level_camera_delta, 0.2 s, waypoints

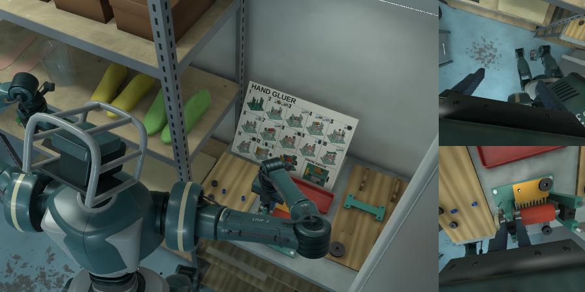R 134 1290 763, 0 100 0, 88 0 -48, 19. L -515 989 813, 0 100 0, 88 0 -47, 110. Base. Camera 1421, -2 79 62, 100 2 0

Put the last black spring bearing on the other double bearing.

R500503500500500500496
